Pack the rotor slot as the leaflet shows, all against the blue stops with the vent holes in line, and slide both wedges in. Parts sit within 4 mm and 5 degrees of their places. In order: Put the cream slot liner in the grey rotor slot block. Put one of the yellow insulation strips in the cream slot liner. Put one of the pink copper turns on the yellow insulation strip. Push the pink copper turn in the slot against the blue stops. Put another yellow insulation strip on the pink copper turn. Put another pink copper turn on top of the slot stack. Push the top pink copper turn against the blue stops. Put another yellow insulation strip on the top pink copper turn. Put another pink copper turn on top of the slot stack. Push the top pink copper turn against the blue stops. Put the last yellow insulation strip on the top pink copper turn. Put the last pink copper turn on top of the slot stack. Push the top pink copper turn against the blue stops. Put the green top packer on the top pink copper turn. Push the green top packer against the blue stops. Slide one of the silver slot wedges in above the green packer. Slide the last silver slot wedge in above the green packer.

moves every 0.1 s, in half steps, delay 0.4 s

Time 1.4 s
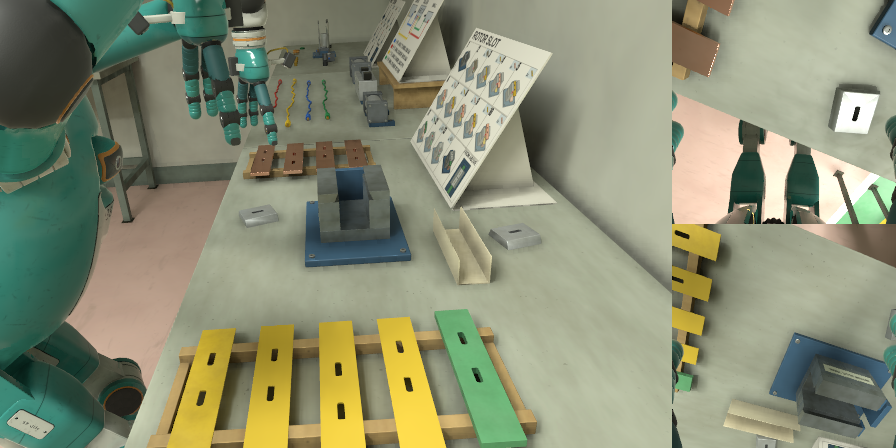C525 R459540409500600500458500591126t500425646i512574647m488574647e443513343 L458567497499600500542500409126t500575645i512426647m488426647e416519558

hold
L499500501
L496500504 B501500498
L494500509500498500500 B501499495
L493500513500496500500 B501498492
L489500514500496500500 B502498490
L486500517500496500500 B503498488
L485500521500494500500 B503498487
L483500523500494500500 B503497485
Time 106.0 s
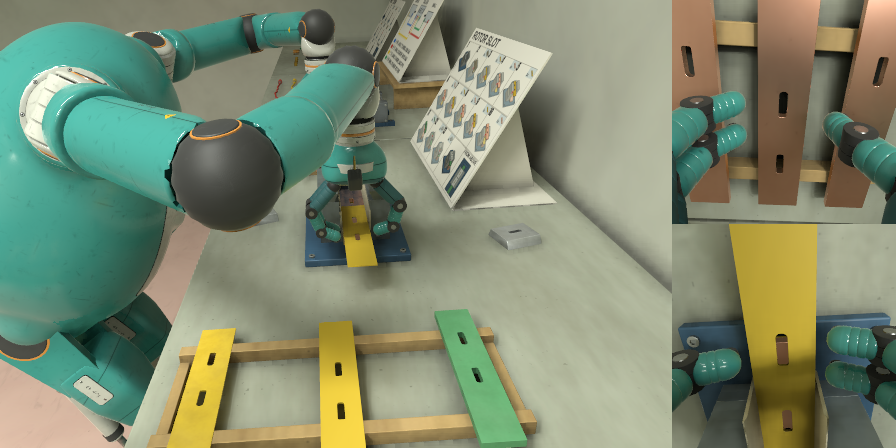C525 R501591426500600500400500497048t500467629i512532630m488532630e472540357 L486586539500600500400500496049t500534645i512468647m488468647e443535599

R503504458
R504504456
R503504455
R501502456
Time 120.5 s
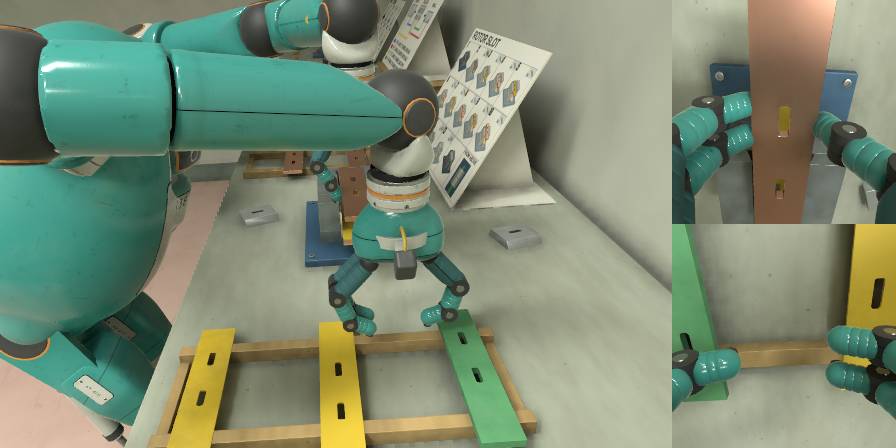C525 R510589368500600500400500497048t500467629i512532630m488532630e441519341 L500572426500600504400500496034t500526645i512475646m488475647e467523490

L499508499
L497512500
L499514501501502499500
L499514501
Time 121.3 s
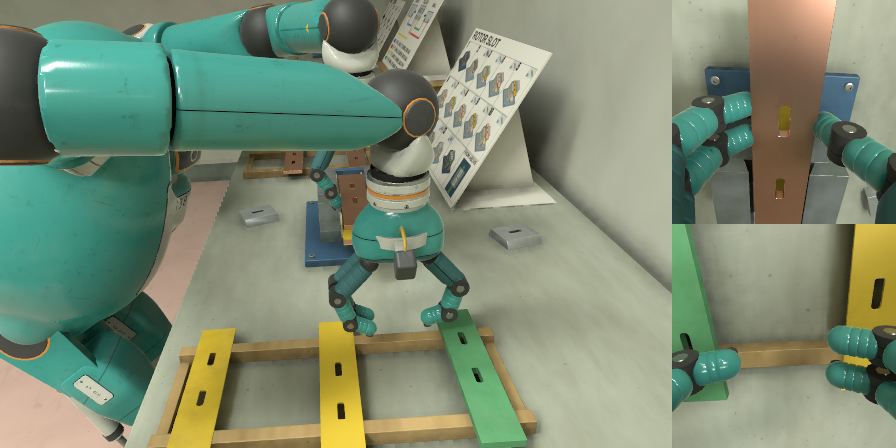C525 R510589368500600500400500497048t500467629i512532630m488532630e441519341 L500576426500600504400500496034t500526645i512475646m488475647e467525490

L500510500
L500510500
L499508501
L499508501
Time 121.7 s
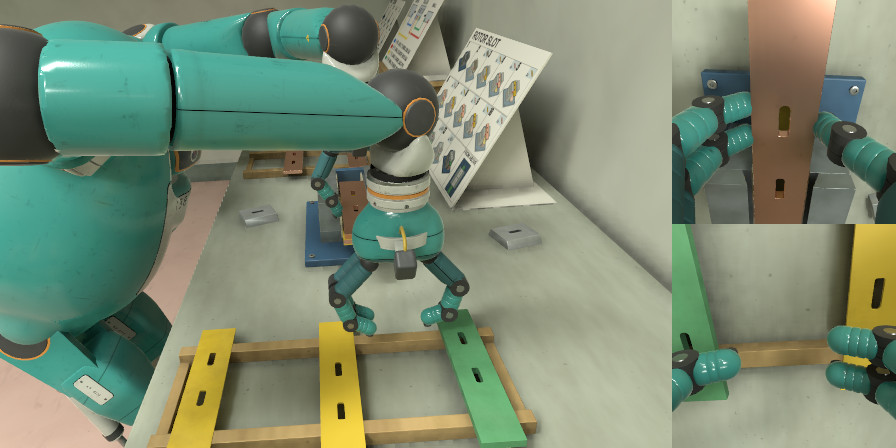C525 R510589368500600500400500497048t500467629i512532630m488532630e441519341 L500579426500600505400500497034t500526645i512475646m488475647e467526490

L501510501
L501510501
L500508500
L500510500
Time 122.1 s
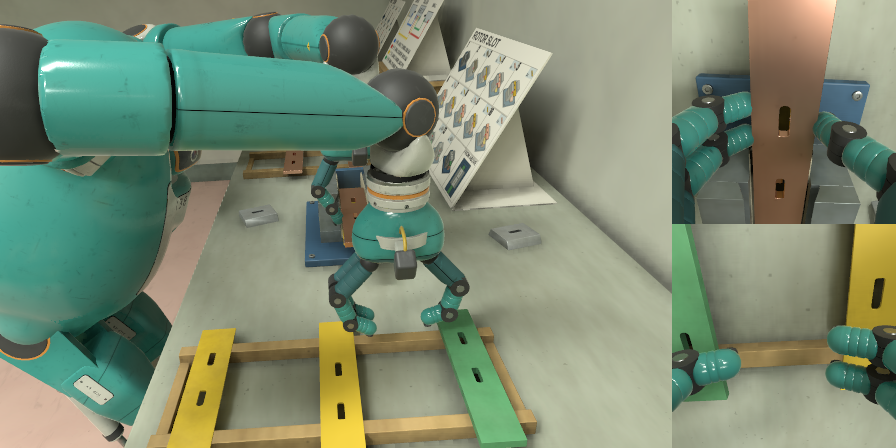C525 R510589368500600500400500497048t500467629i512532630m488532630e441519341 L500582426500600504400500497034t500526645i512475646m488475647e468528491

L500510500
L499508501
L499508501
L500504500
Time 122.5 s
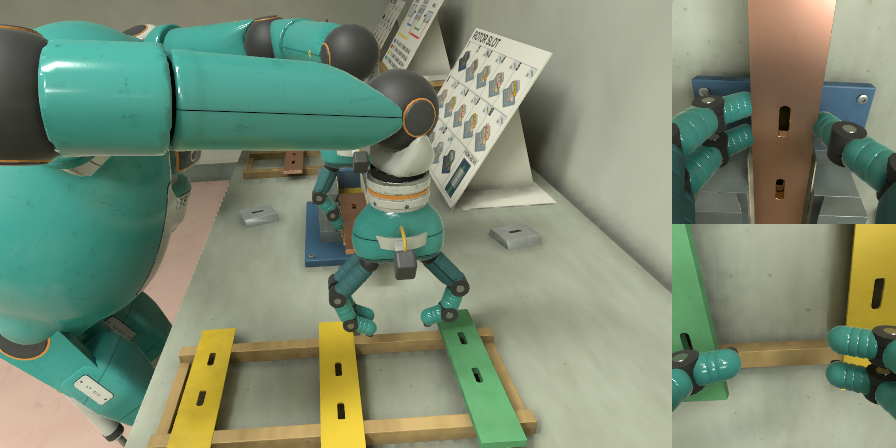C525 R510589368500600500400500497048t500467629i512532630m488532630e441519341 L500584426500600505400500497034t500526645i512475646m488475647e468529491

L500500500
L499498499
hold
hold
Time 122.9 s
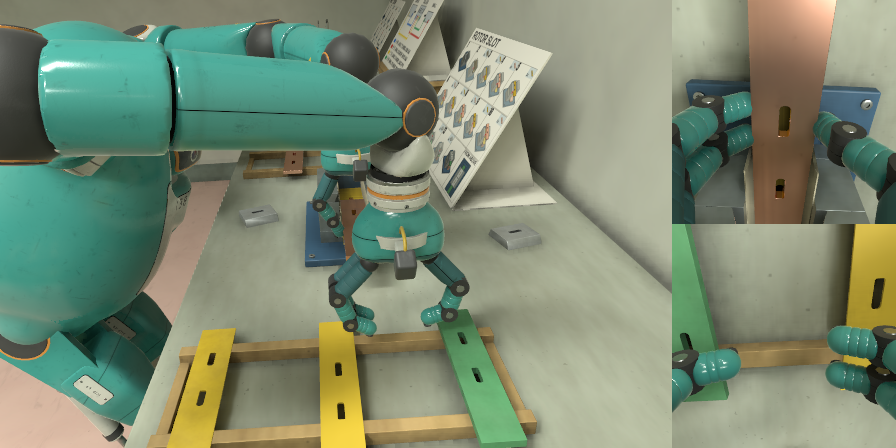C525 R510589368500600500400500497048t500467629i512532630m488532630e441519341 L500587426500600504400500497034t500526645i512475646m488475647e468531491

hold
L500500500t500486496i500511497m500512496
Lt500499500i500501500m500501500
Lt500501500i500499500m500499500
Lt500502500i500497500m500497500
Lt500503500i500496500m500496500
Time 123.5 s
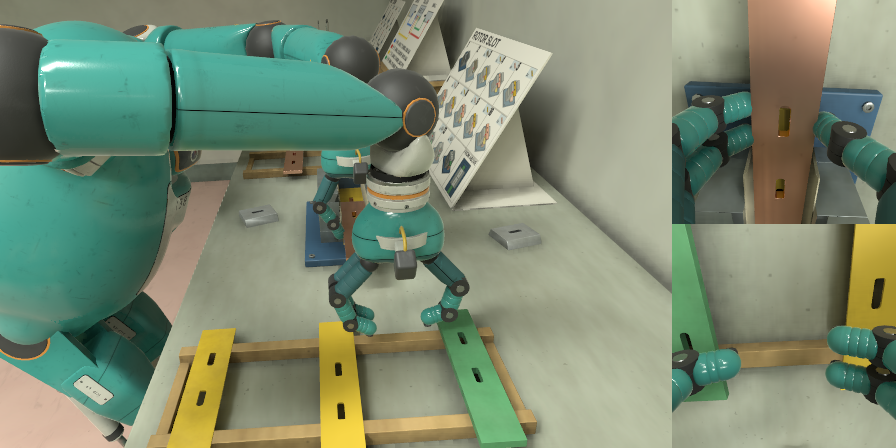C525 R510589368500600500400500497048t500467629i512532630m488532630e441519341 L500588426500600504400500497034t500526645i512475646m488475647e468531491

Lt500505500i500494500m500494500
Lt500505500i500496500
Lt500503500i500497500m500497500
hold
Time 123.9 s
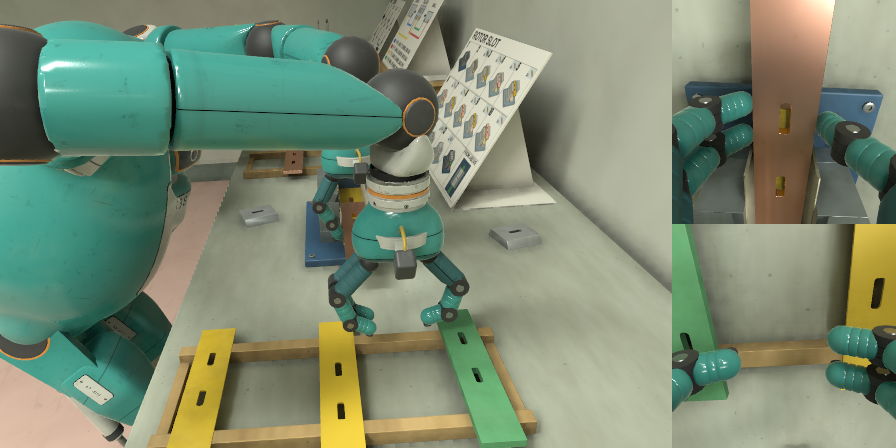C525 R510589368500600500400500497048t500467629i512532630m488532630e441519341 L500587426500600505400500497040t500529646i512472647m488472647e468531491

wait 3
L500494500
L500486500
L501474501497500500500
L500464500
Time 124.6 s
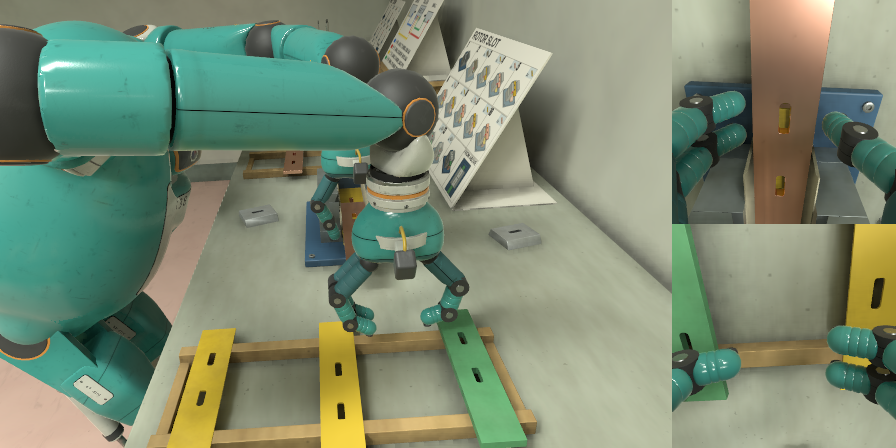C525 R510589368500600500400500497048t500467629i512532630m488532630e441519341 L500587426500600505400500497049t500533646i512468647m488468647e468531491

L499454501497500500500
L499450501497498500500
L500450503496496501500
L499454507496494501500
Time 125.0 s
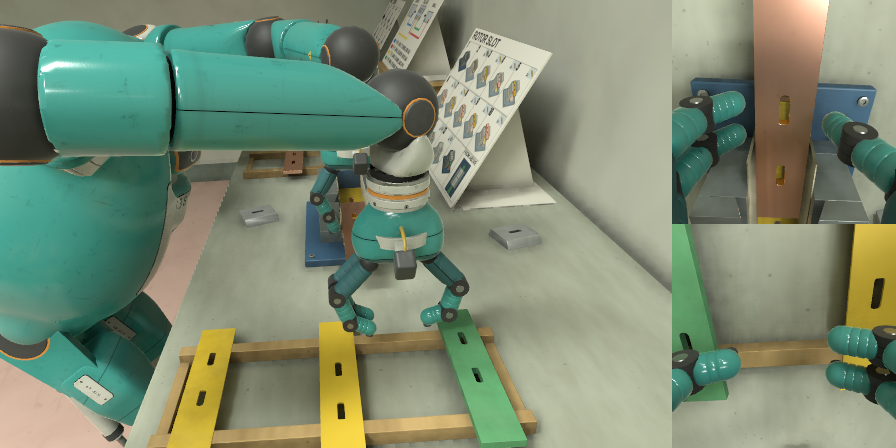C525 R510589368500600500400500497048t500467629i512532630m488532630e441519341 L500583426500600503400500497049t500533646i512468647m488468647e468530491

L496470518497486500500
L492486531500476500500
L489496542500468500500
L488500547500466500500
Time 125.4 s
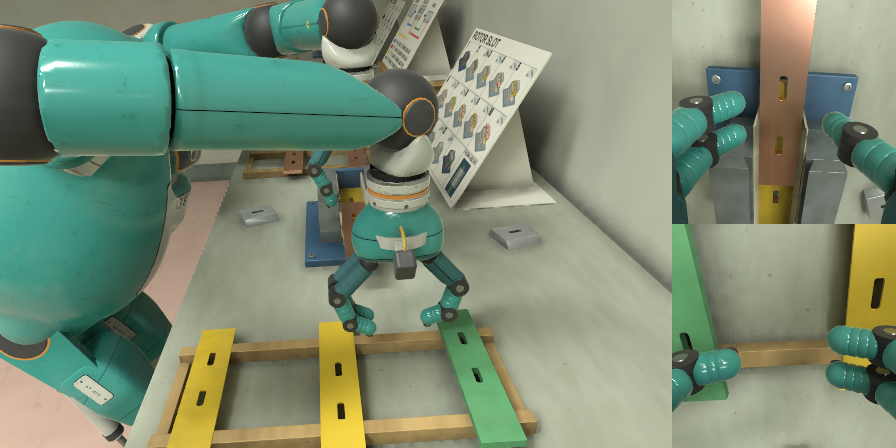C525 R510589368500600500400500497048t500467629i512532630m488532630e441519341 L500573427499600501400500495049t500533646i512468647m488468647e468524493

R500500506 L486504548500466500500
R499500513 L488502547501466501500
R497502523 L488500547501466501500
R497502534 L489500545500466500500
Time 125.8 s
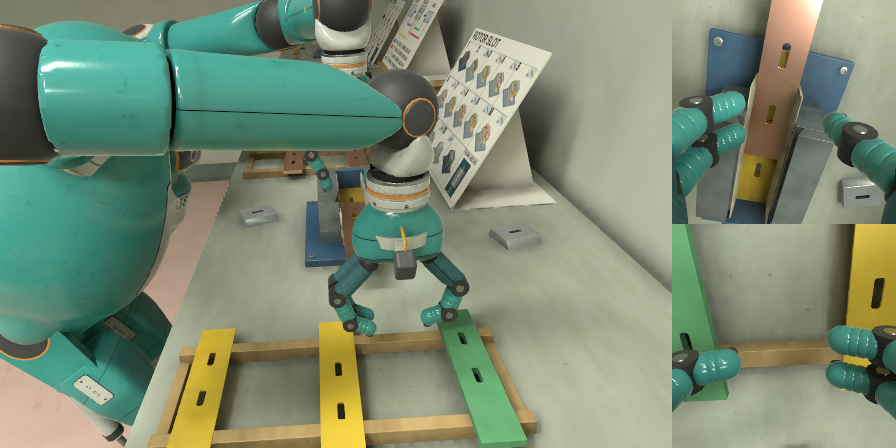C525 R510589368500600500400500497048t500467629i512532630m488532630e441519341 L498570435500600500404500473049t500533646i512468647m488468647e474522505

R497504542 L489500545500464500500
R497504548 L488500547499464501500
R499504550 L488500547500466503500
R500506551 L489500545501466501500
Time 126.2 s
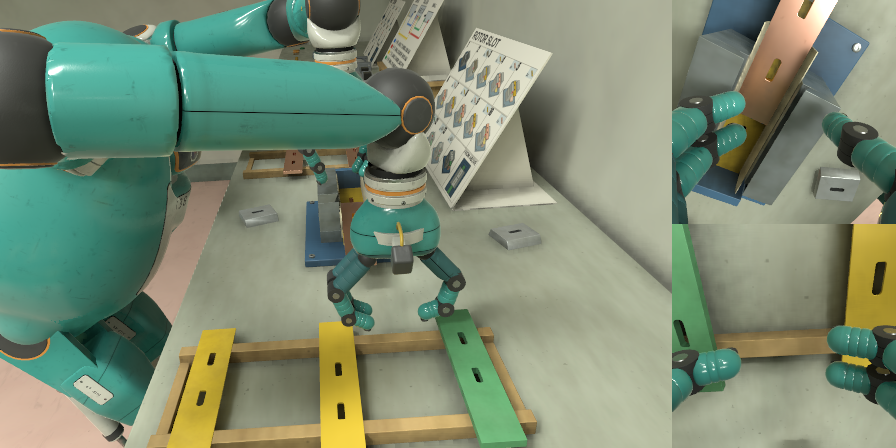C525 R509589372500600500400500497048t500467629i512532630m488532630e442519341 L495570444500600500412500452049t500533646i512468647m488468647e476522514

R499506550 L489502542501466501500
R499504550 L489502545500466500500
R499504550 L490502547500466500500
R500504548e530518513 L490502547500466500500
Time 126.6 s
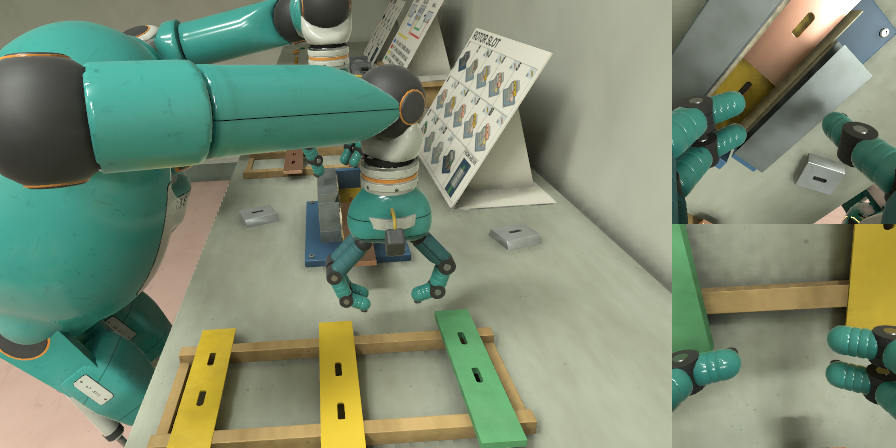C525 R509590382500600500400500497048t500467629i512532630m488532630e446523342 L492570454500600500428500431049t500533646i512468647m488468647e478522526

R499504541 L489502545501466501500
R497504534 L489500545501466501500
R497504528 L489500545500464500500
R499500521 L488498544500466500500
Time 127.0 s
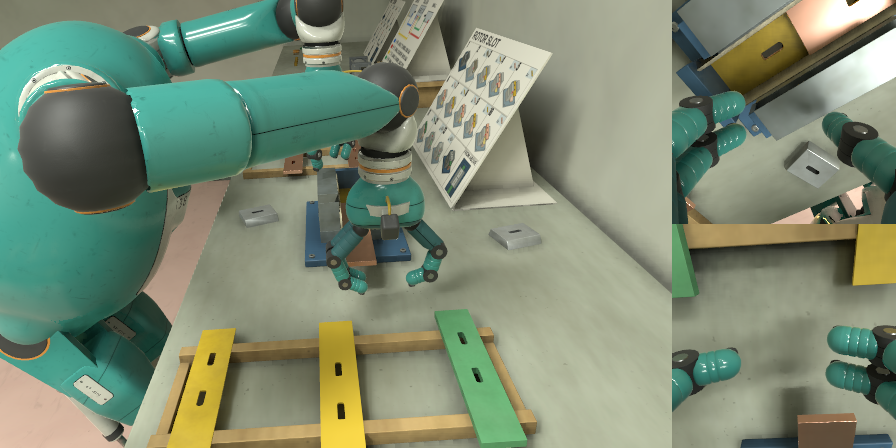C525 R509591394500600500400500497048t500467629i512532630m488532630e453530344 L490571465500600500451500413049t500533646i512468647m488468647e477521539

R499500521 L488500544500466500500
R499500521 L486502545501466501500
R499500521 L486504545501466501500
R500500523 L488504547500466500500
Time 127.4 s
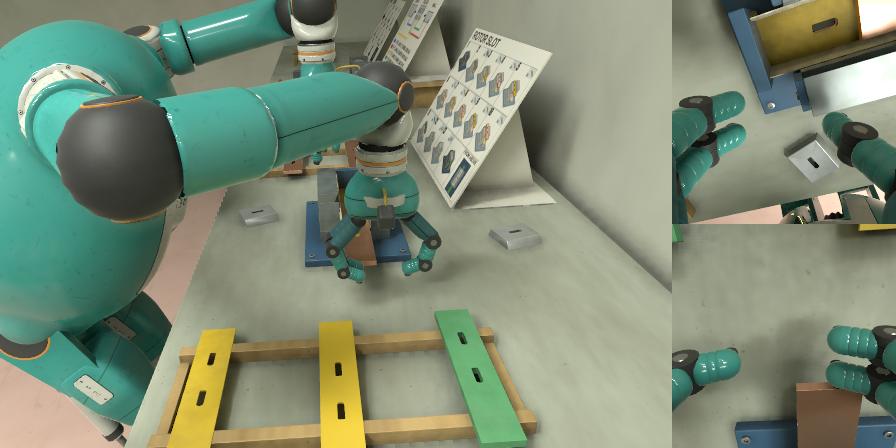C525 R508592400500600500400500497048t500467629i512532630m488532630e457532346 L487571475500600500475500403049t500533646i512468647m488468647e476520549

R500500523 L489504545500466500500
R500500523 L489504545500466500500
R499500521 L489506545501466501500e479492547
R499500521 L489506545500466503500
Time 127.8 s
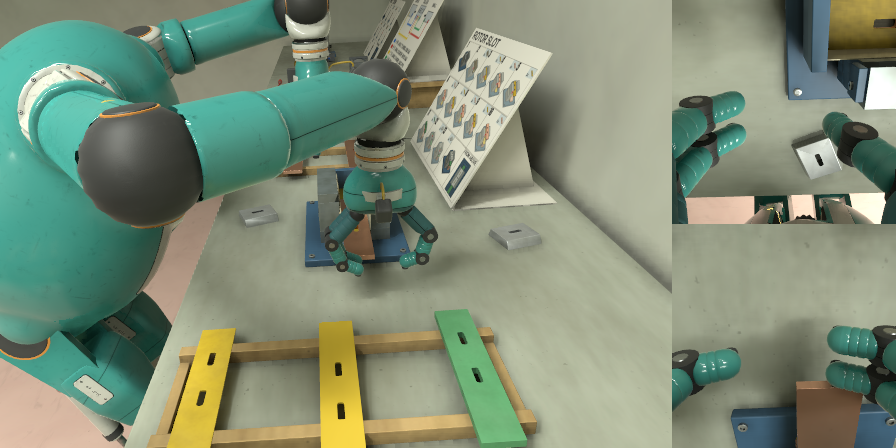C525 R508592405500600500400500496048t500467629i512532630m488532630e460534348 L484571484500600500501500400049t500533646i512468647m488468647e473520558

R500500520 L488506544500466500500
R502498521 L486508545500464500500
R500500523 L486510545500464500500
R500500523 L488510547500466500500
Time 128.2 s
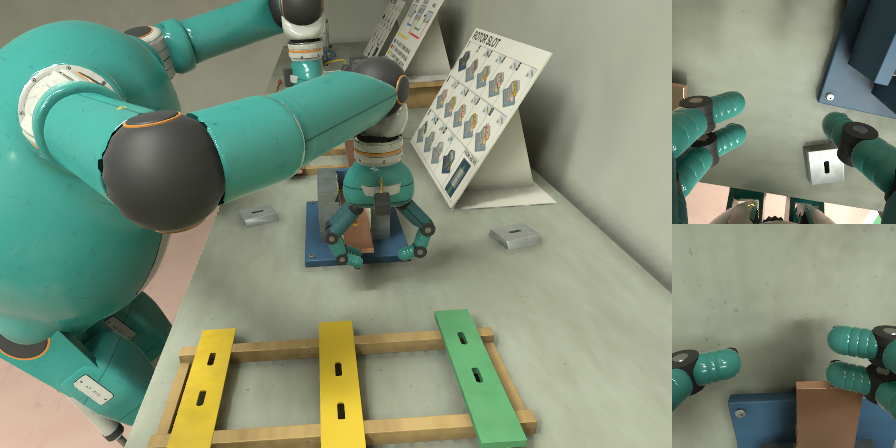C525 R508592409500600500400500496048t500467629i512532630m488532630e462536349 L482572493500600500524500403049t500533646i512468647m488468647e470519566

R500500520 L488510547500466500500
R500500520 L488512544501466501500
R499500518m500500501 L488512544501466501500
R499500516 L489510545500466500500
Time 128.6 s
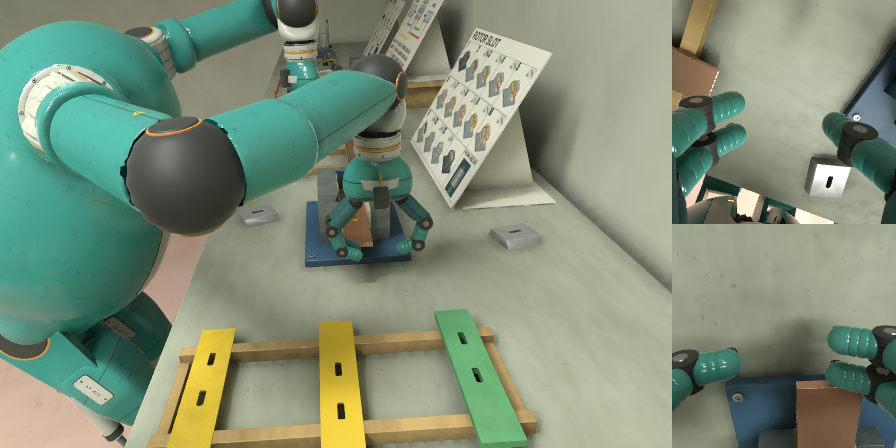C525 R508592413500600500400500496048t500467629i512532630m488532630e465538351 L479574503500600500549499413049t500533646i512468647m488468647e464519575

R500500511 L488510547500466500500
R499500510 L486512545500466500500
R500500508 L488514544500466500500
R500500508 L489514545500466500500e459498536
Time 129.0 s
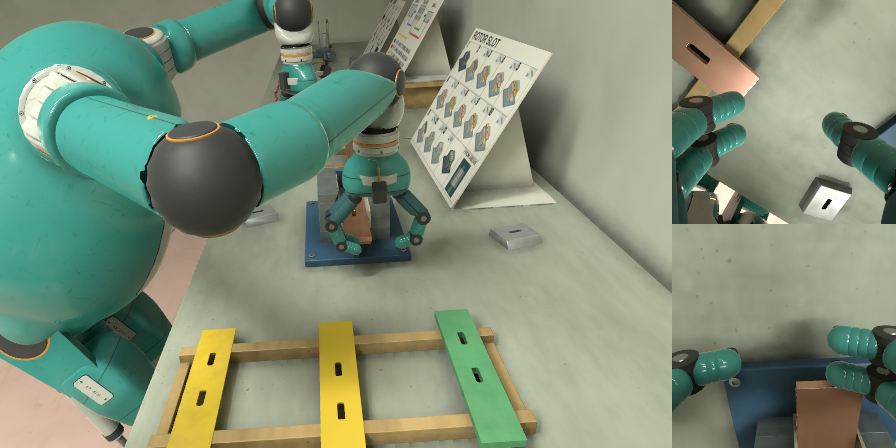C525 R508592418500600500400500496048t500467629i512532630m488532631e469540354 L477577514500600500572500430049t500533646i512468647m488468647e456520586

L490514547500466500500e456492530
R500500503m500500499 L489514545500466500500e458496529
L488514544501466501500
L488512544501466501500
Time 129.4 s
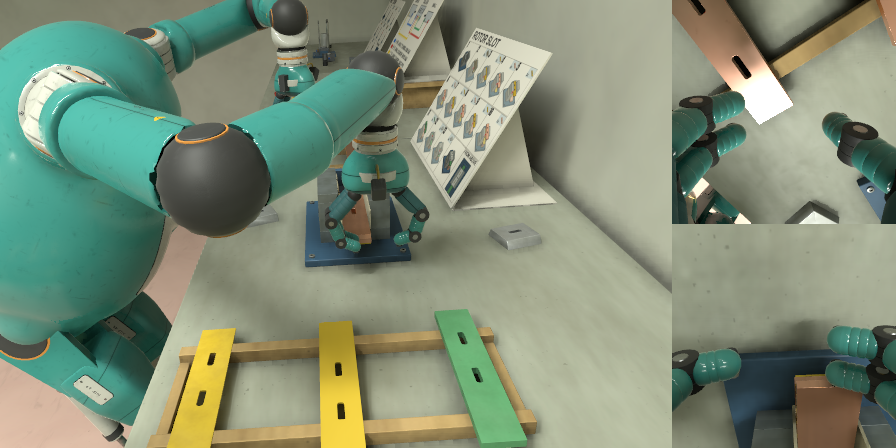C525 R508592419500600500400500496048t500467629i512532630m488532631e470540355 L474579522500600500586499448049t500533646i512468647m488468647e449520592

L488514544500466500500
L489512542500466500500
L490512538500468500500
L493510533500474500500
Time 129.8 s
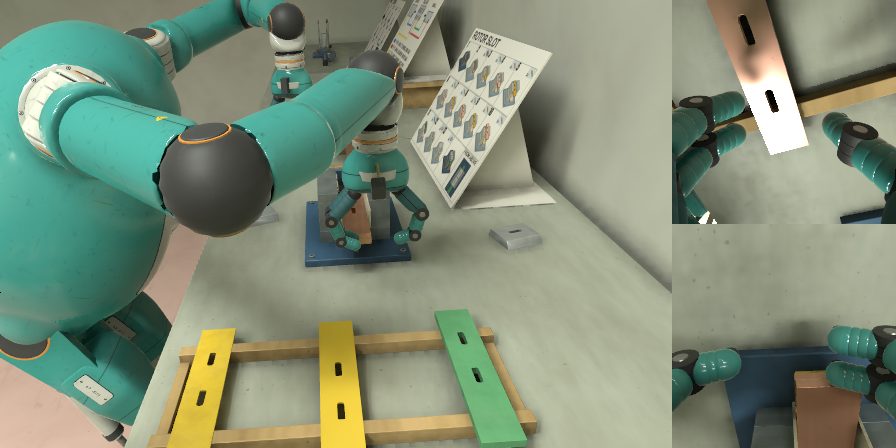C525 R508592420500600500400500496048t500467629i512532630m488532631e470541356 L472582532500600500596500472049t500533646i512468647m488468647e440520599

L494506523500482500500
L496504516500488500500
hold
hold
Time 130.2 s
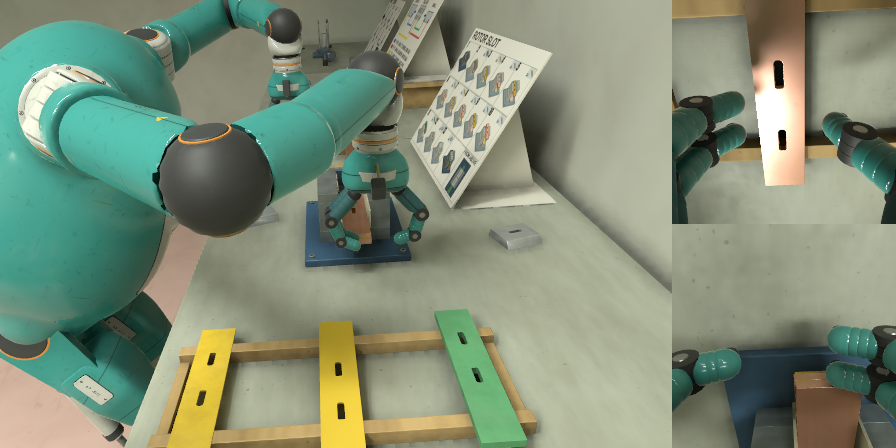C525 R508592420500600500400500496048t500467629i512532630m488532630e470541356 L469585541500600500600500496049t500533646i512468647m488468647e431520604

hold
hold
R499500501e501522501
Re503542503
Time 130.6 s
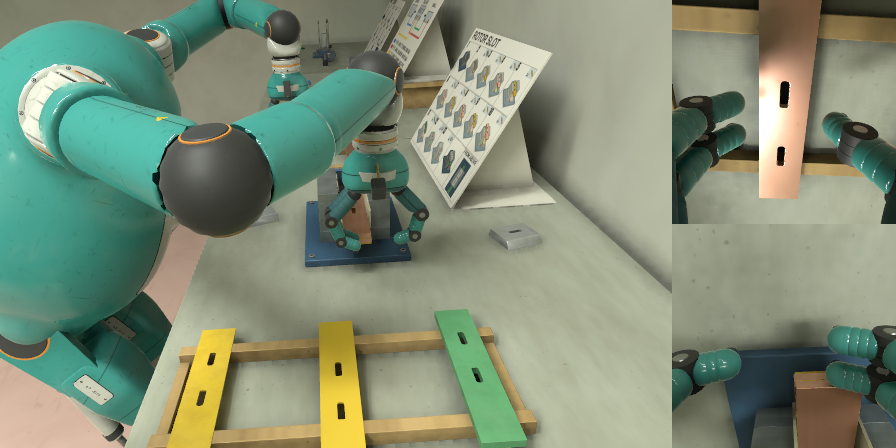C525 R508592420500600500400500496048t500467629i512532630m488532630e470541356 L469586544500600500600500504049t500533646i512468647m488468647e427520606

Rm500501500e504548507
Rm500501501e504548510
Re504550513
Re503548514
R500500497
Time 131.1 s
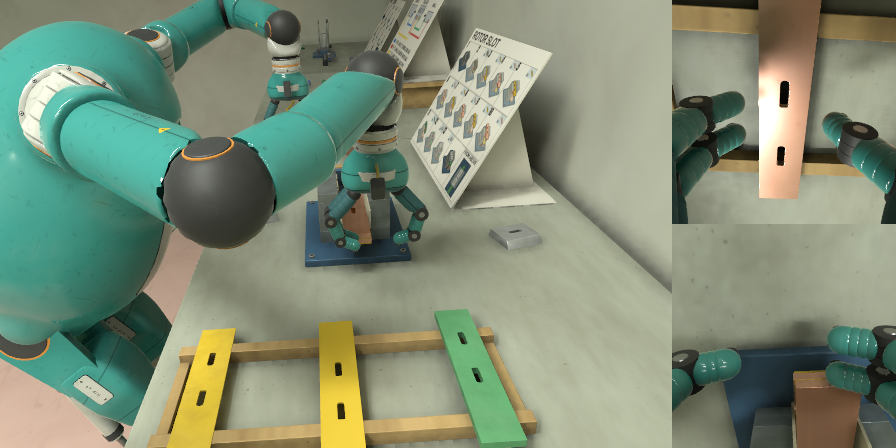C525 R507592420500600500400500496048t500467629i512532630m488532630e471548356 L469586544500600500600500504049t500533646i512468647m488468647e427520606

R500498492
R500494480
R498490470
R490492453m500499499
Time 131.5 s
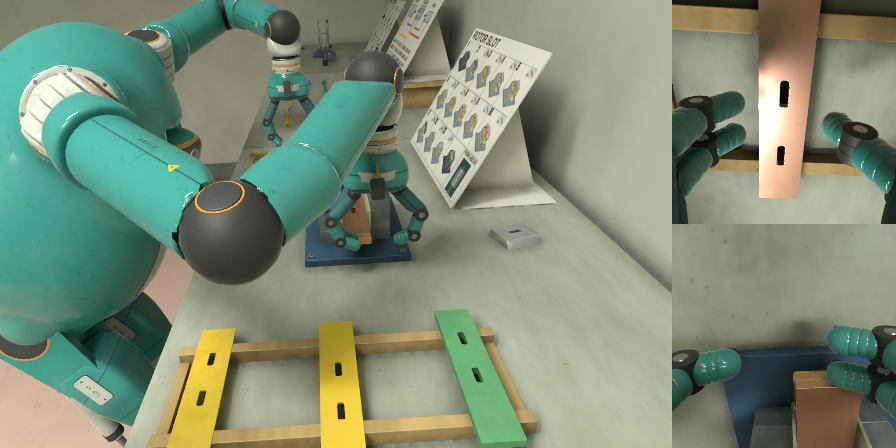C525 R508592420500600500400500496049t500467629i512532630m488533631e471556358 L469586544500600500600500504049t500533646i512468647m488468647e427520606

R481494439e450480454
R474496432
R471498429
R473496428
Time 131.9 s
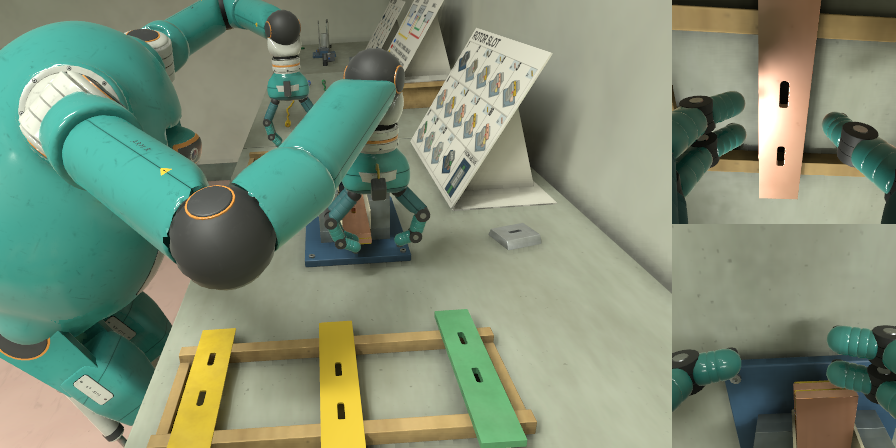C525 R507590415500600500400500496049t500467629i512532630m488533631e467553354 L469586544500600500600500504049t500533646i512468647m488468647e427520606

R471496429
R471496438e431442468
R474496446e440478478 Le499498501
R471500446e448520479
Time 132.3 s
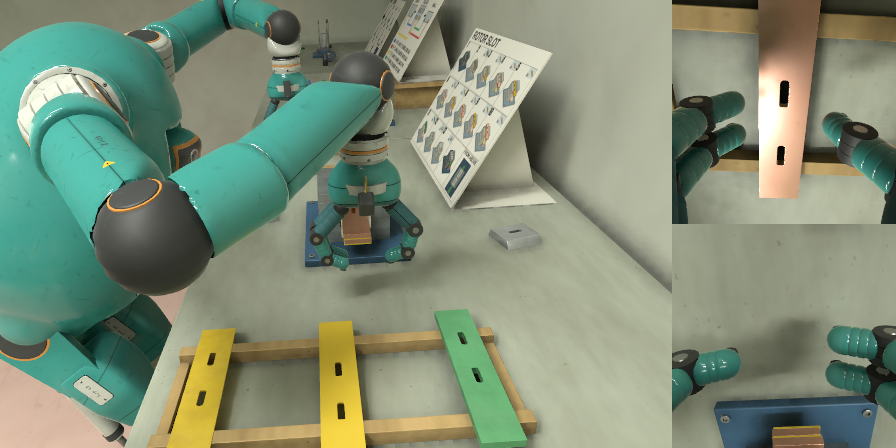C525 R503590402500600500400500497048t500467629i512532630m488532630e456548345 L469586544500600500600500504049t500533646i512468647m488468647e427520606

R463504441e442542479
R456502439e435546481
R452502441e433548485
R449502447e436550490
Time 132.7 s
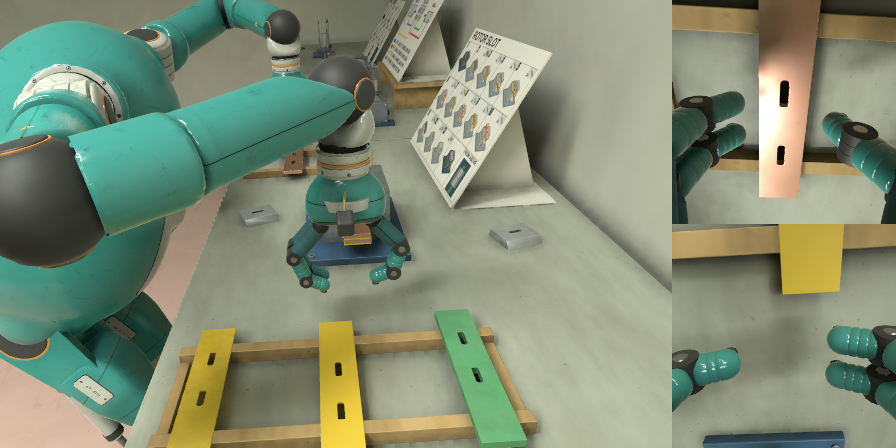C525 R497589388501600500400501496048t500467629i512532630m488532630e441537338 L469586544500600500600500504049t500533646i512468647m488468647e427520606

R443508449e431552493
R440508452e431550499
R439508457
R439508459
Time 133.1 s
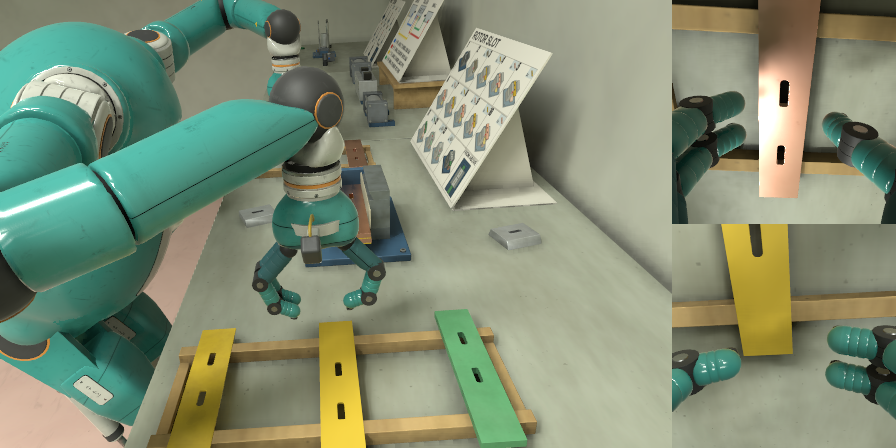C525 R488589376501600501400501496048t500467629i512532630m488532630e428548334 L469585544501600500600499504049t500533646i512468647m488468647e427520606

R439508457
R442506459
R447506462
R460504472e451502507
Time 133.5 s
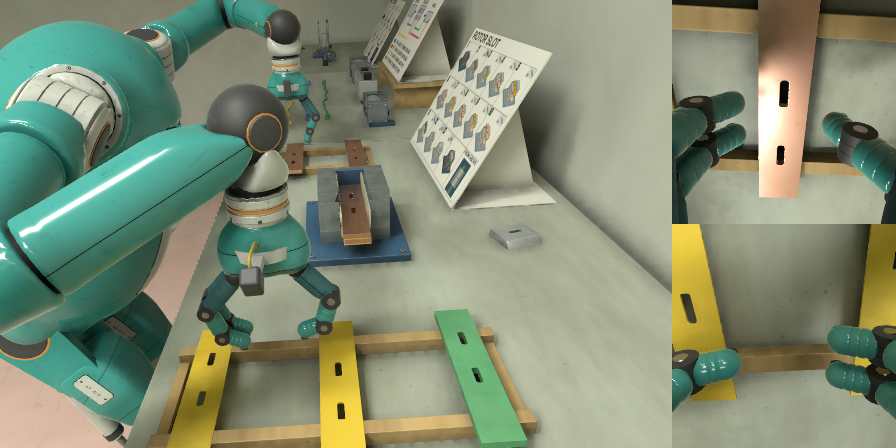C525 R475591365501600500400501497048t500467629i512532630m488532630e412559334 L469586544500600500600500504049t500533646i512468647m488468647e427520606

R472502480e460490503
R484500490e477488500
hold
hold
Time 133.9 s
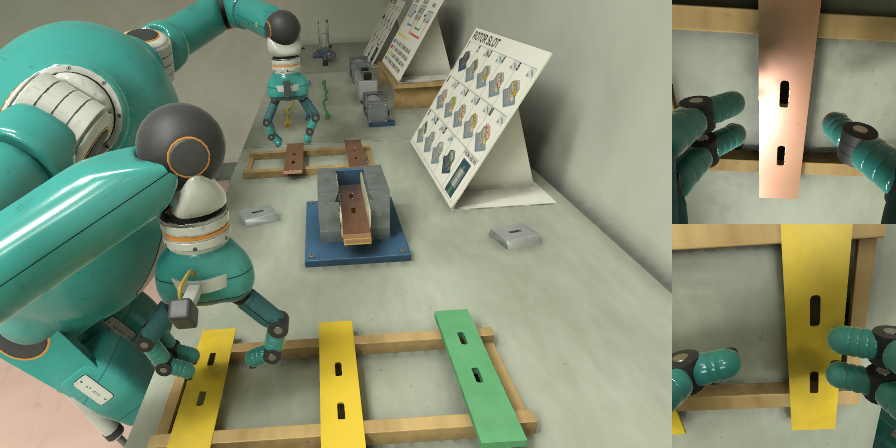C525 R463592356501600500400501497048t500467629i512532630m488532630e398565336 L469586544500600500600500504049t500533646i512468647m488468647e427520606

hold
hold
R500502500e496492499
R499506499e490486499
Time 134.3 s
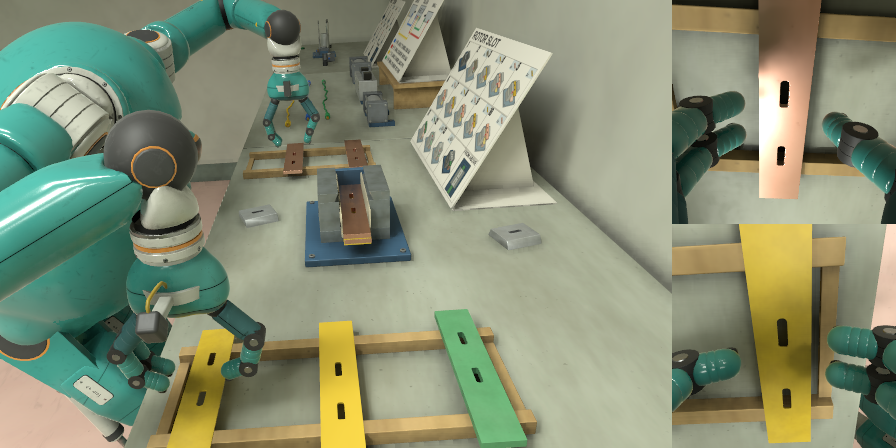C525 R458592354500600500400500497048t500467629i512532630m488532630e392563336 L469586544500600500600500504049t500533646i512468647m488468647e427520606

R499510499e490484499
R500512500e490486499
R500514500e490486499
R500516500e487484499
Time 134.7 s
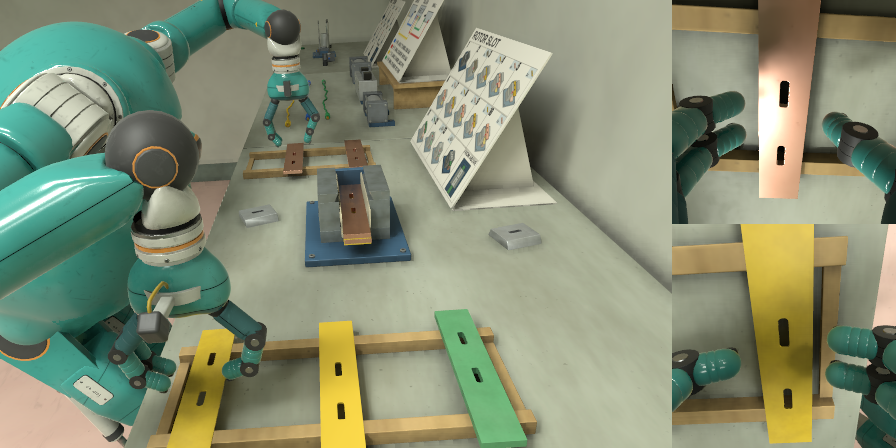C525 R459593353500600500400500497048t500467629i512532630m488532630e391562336 L469586544500600500600500504049t500533646i512468647m488468647e427520606

R500516500e490484499
R500514500e493482499
R500510500e496484499
R501506501e499484499
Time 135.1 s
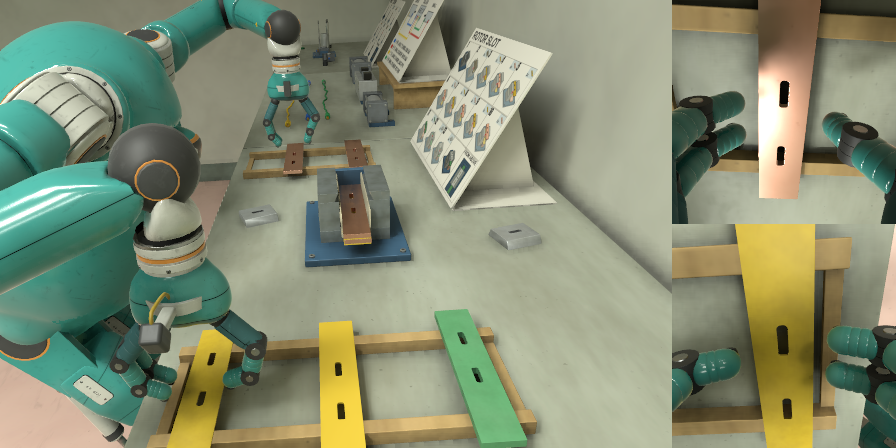C525 R459595353500600500400500497048t500467629i512532630m488532630e390559336 L469586544500600500600500504049t500533646i512468647m488468647e427520606

Re496490499
hold
hold
hold
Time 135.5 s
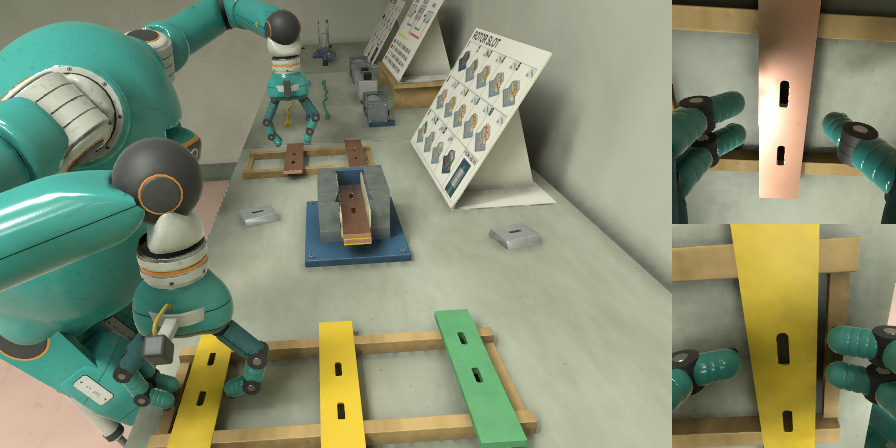C525 R459598354500600500400500497048t500467629i512532630m488532630e388555335 L469586544500600500600500504049t500533646i512468647m488468647e427520606

Rt500504500i500496500m500496500
Rt500512500i500488500m500488500
Rt500511500
Rt500512500i500488500m500488500
Rt500499500i500500499m500500499
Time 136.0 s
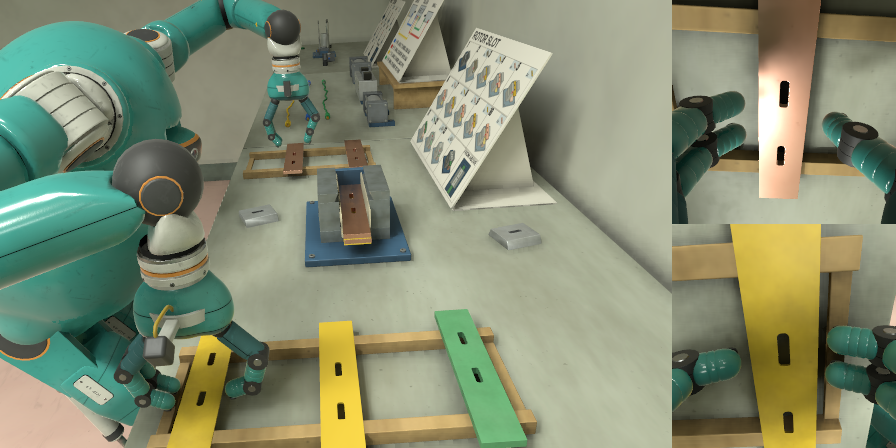C525 R459598354500600500400500497048t500467629i512532630m488532630e388555335 L469586544500600500600500504049t500533646i512468647m488468647e427520606

Rt500501498i500499499m500499499
Rt500501497i500499498m500499498
hold
hold
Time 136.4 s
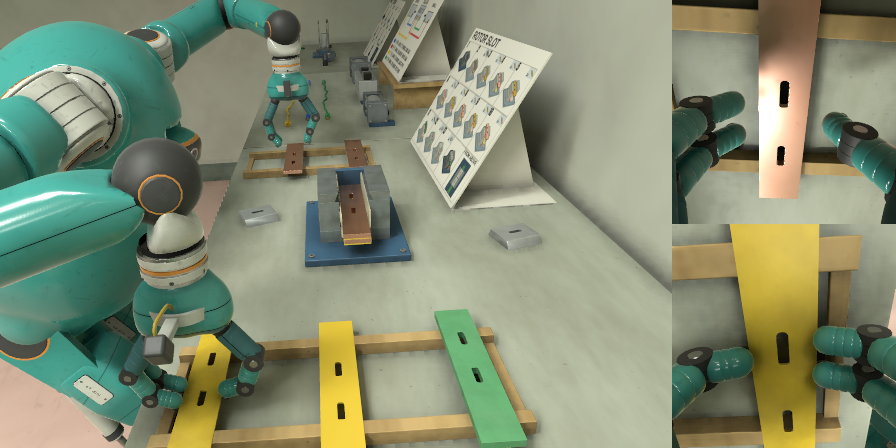C525 R459598354500600500400500497033t500474631i512524631m488524631e388554335 L469586544500600500600500504049t500533646i512468647m488468647e427520606

Re499490499
R500498500
R500496500e497480497
R500496500e497476497
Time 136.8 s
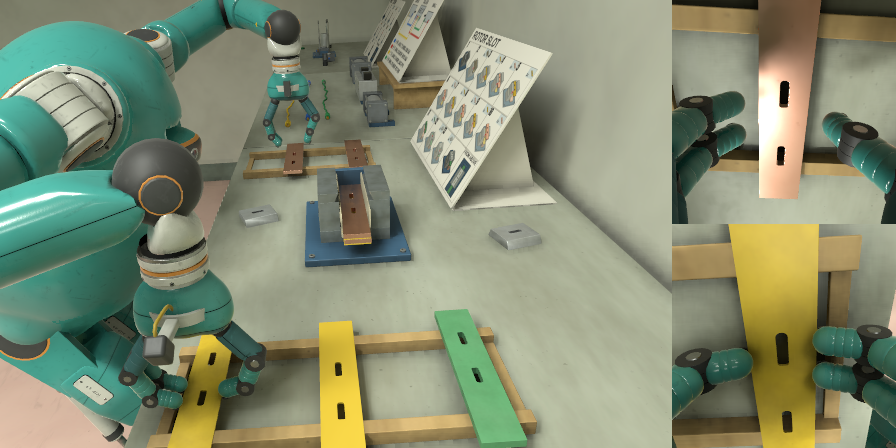C525 R459598354500600500400500497033t500473629i512524630m488524630e388554335 L469586544500600500600500504049t500533646i512468647m488468647e427520606

R500492500e494476497
R500490500e499480499
R500492500e501478499
R500492500e499478499
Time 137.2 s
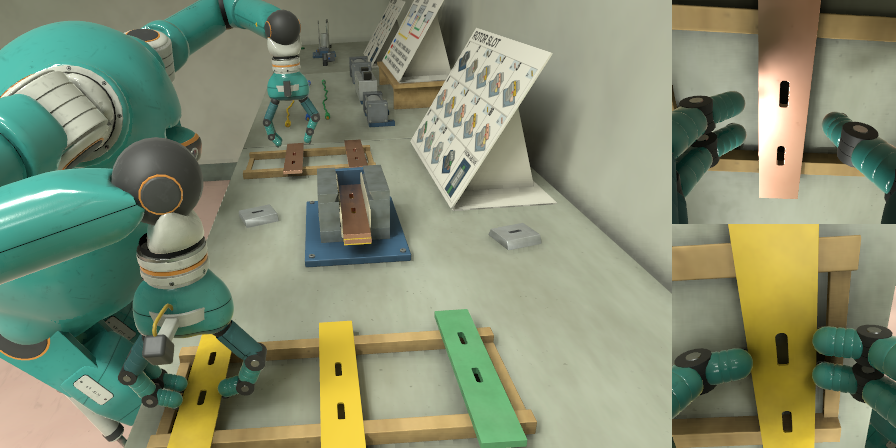C525 R459598354500600500400500497033t500473629i512524630m488524630e387550335 L469586544500600500600500504049t500533646i512468647m488468647e427520606

R501490499
R500492500
R500496500
R500496500
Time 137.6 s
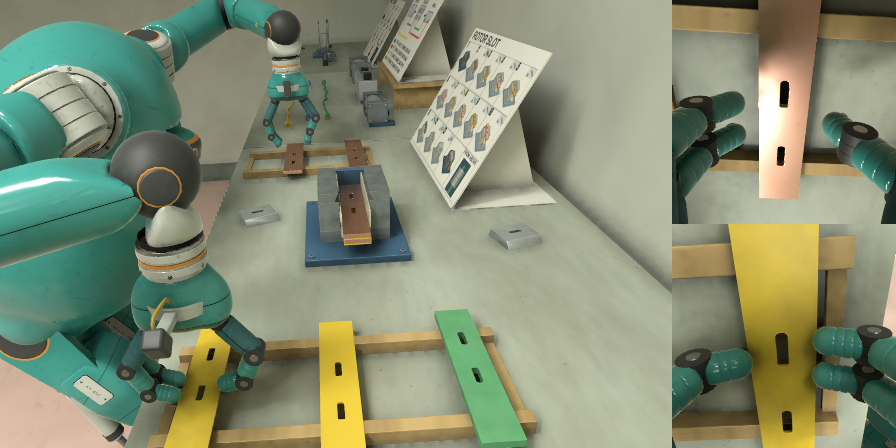C525 R459596354500600500400500497033t500473629i512524630m488524630e387547335 L469586544500600500600500504049t500533646i512468647m488468647e427520606

hold
hold
hold
R500496500
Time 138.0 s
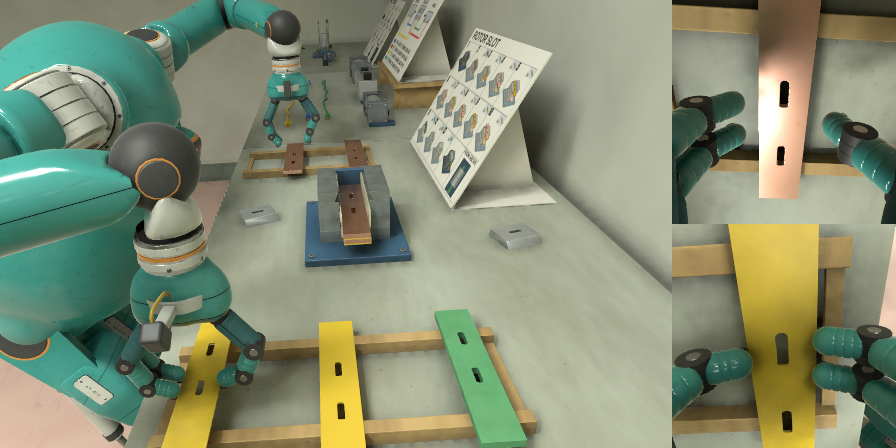C525 R459595353500600500400500497033t500473629i512524630m488524630e387545334 L469586544500600500600500504049t500533646i512468647m488468647e427520606

R500492500
R500484500
R501476501
R510474510
R521476518
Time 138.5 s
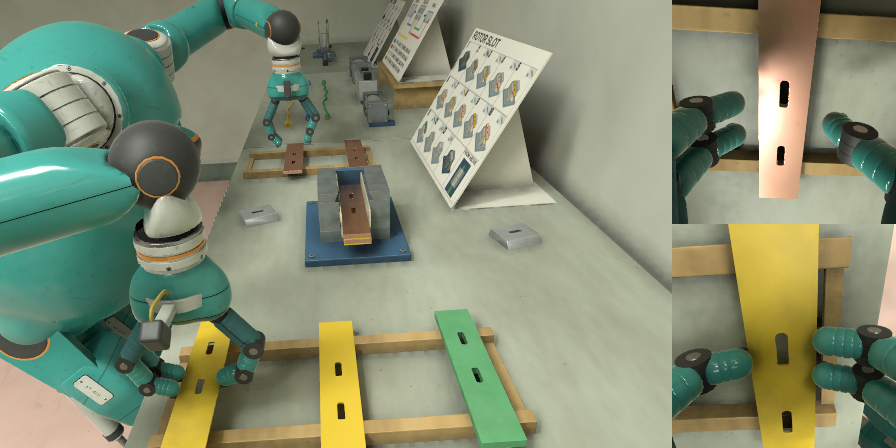C525 R459594353500600500400500497033t500473629i512524630m488524630e387545334 L469586544500600500600500504049t500533646i512468647m488468647e427520606

R533480527
R540484534
R544486535
R545488534
